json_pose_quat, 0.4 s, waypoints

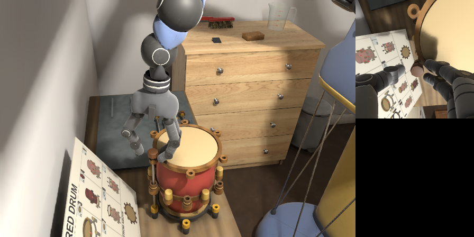R 823 107 276, 10 5 -99, -95 31 -8, 38, tips 0 -31 176, 15 30 178, -15 29 178. Base. Camera 889 672 782, -19 -79 -58, -98 21 3
{"arm": {"position": [0.823, 0.107, 0.276], "rotation": [0.054, -0.588, 0.807, -0.008], "gripper": 0.038, "thumb": [0.000, -0.031, 0.176], "index": [0.015, 0.030, 0.178], "middle": [-0.015, 0.029, 0.178]}, "base": [0.000, 0.000, 0.000]}

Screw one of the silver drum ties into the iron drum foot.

{"arm": {"position": [0.825, 0.110, 0.277], "rotation": [0.002, -0.861, 0.509, 0.003], "thumb": [0.000, -0.030, 0.177], "index": [0.015, 0.029, 0.178], "middle": [-0.015, 0.030, 0.178]}}
